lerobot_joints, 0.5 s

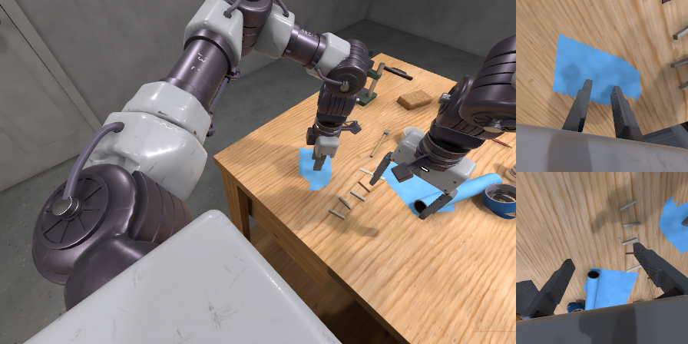R joints 129 -13 -140 88 -30 39 -164, 511 50 127, 0 0 -100, 0 100 0, 104. L joints 106 36 -124 94 -64 11 -79, 530 268 23, -1 0 -100, -71 -70 0, 32. Torso joints 771. Camera 107 58 555, 41 45 -79, 74 -67 0
{"right_j1.pos": 128.7, "right_j2.pos": -13.1, "right_j3.pos": -140.3, "right_j4.pos": 88.5, "right_j5.pos": -30.1, "right_j6.pos": 38.7, "right_j7.pos": -164.4, "right_grip.pos": 100, "left_j1.pos": 105.6, "left_j2.pos": 36.5, "left_j3.pos": -124.3, "left_j4.pos": 94.4, "left_j5.pos": -64.4, "left_j6.pos": 10.7, "left_j7.pos": -79.0, "left_grip.pos": 31, "t1.pos": 771.0}

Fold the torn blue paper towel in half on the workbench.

{"right_j1.pos": 128.6, "right_j2.pos": -13.2, "right_j3.pos": -140.4, "right_j4.pos": 88.3, "right_j5.pos": -30.1, "right_j6.pos": 38.8, "right_j7.pos": -164.5, "right_grip.pos": 100, "left_j1.pos": 102.3, "left_j2.pos": 36.0, "left_j3.pos": -124.7, "left_j4.pos": 92.9, "left_j5.pos": -62.3, "left_j6.pos": 8.7, "left_j7.pos": -79.6, "left_grip.pos": 31, "t1.pos": 770.9}
